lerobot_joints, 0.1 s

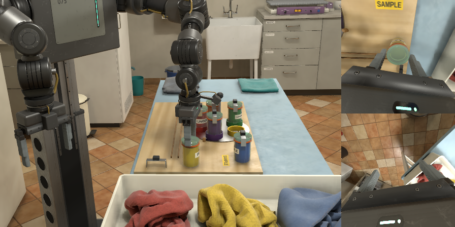R joints -59 139 30 105 -48 12 147, 500 -397 1067, 0 0 -100, 0 100 0, 110. L joints 85 3 -111 67 -68 4 3, 574 71 960, 0 0 -100, 46 -89 0, 63. Torso joints 885. Base. Camera 1371 -865 1522, -64 68 -36, 74 68 -4
{"right_j1.pos": -59.5, "right_j2.pos": 139.0, "right_j3.pos": 30.1, "right_j4.pos": 105.4, "right_j5.pos": -47.5, "right_j6.pos": 12.5, "right_j7.pos": 147.1, "right_grip.pos": 100, "left_j1.pos": 85.4, "left_j2.pos": 3.0, "left_j3.pos": -111.2, "left_j4.pos": 67.3, "left_j5.pos": -68.4, "left_j6.pos": 3.9, "left_j7.pos": 3.2, "left_grip.pos": 57, "t1.pos": 885.4, "forward.pos": 0.0, "left.pos": 0.0, "turn_left.pos": 0.0}

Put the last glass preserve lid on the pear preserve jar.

{"right_j1.pos": -59.5, "right_j2.pos": 139.0, "right_j3.pos": 30.1, "right_j4.pos": 105.4, "right_j5.pos": -47.5, "right_j6.pos": 12.5, "right_j7.pos": 147.0, "right_grip.pos": 100, "left_j1.pos": 85.3, "left_j2.pos": 2.9, "left_j3.pos": -111.3, "left_j4.pos": 67.0, "left_j5.pos": -68.3, "left_j6.pos": 3.9, "left_j7.pos": 3.0, "left_grip.pos": 64, "t1.pos": 885.4, "forward.pos": 0.1, "left.pos": 0.0, "turn_left.pos": 0.0}
